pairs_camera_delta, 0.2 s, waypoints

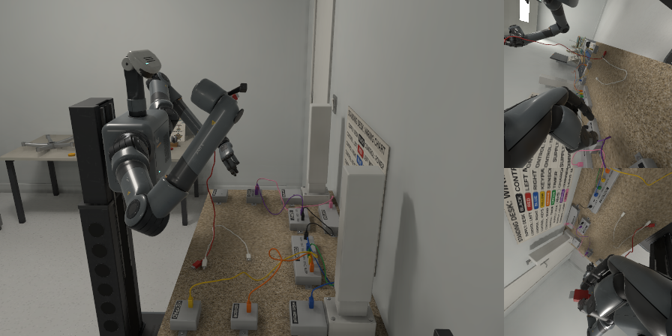R -67 -205 1236, 7 -55 83, 14 83 54, 7, tips 17 29 124, 25 59 125, 6 45 64, -14 43 56. L -75 15 1833, 55 82 16, 0 -19 98, 10, tips 17 -28 124, 25 -65 125, 6 -44 75, -13 -40 66. Base. Camera 808, 0 -94 -34

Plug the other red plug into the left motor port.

R: position x=+13 y=-9 z=-6 rotation rx=+0.1 ry=+0.2 rz=+0.1 grip=-7 thumb thumb_x=+3 thumb_y=+10 thumb_z=-2 index index_x=-1 index_y=-10 index_z=-3 middle middle_x=+0 middle_y=+0 middle_z=+0 ring ring_x=+0 ring_y=+0 ring_z=+0 | L: position x=+0 y=+0 z=+0 grip=+1 thumb thumb_x=+0 thumb_y=+0 thumb_z=-1 index index_x=+0 index_y=+0 index_z=+0 middle middle_x=+0 middle_y=+0 middle_z=-1 ring ring_x=+0 ring_y=+0 ring_z=-1 | base forward=+0 left=+0 turn_left=+0.0
